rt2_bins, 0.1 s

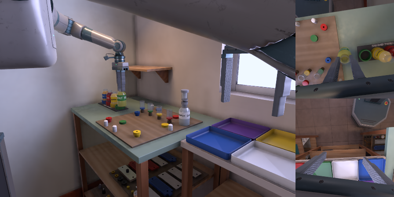R 541 -324 252, 0 0 -100, 0 100 0, 128. L 474 501 167, -1 -1 -100, -21 98 -1, 33. Base. Camera 133 -619 374, 41 88 -23, 90 -43 -3

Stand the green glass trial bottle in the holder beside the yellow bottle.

0 128 128 128 128 128 128 0 133 147 126 128 128 128 255 128 128 128
